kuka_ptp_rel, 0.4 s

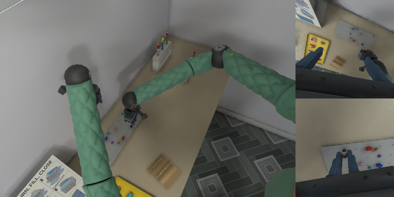R joints 67 50 -86 94 74 -77 48, 800 -325 106, 0 0 -100, 5 100 0, 15. L joints 71 0 -51 70 56 -116 55, 888 -150 421, 0 0 -100, 0 -100 0, 110. Torso joints 834. Base. Camera 501 207 1123, 22 -56 -80, -94 -33 -2

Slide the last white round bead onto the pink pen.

R: PTP_REL {A1 0.49, A2 8.63, A3 -0.48, A4 4.05, A5 1.87, A6 1.27, A7 -17.79}
R: GRIP(11.7)
L: PTP_REL {A1 -0.05, A2 0.07, A3 0.01, A4 -0.02, A5 0.00, A6 0.07, A7 -0.08}
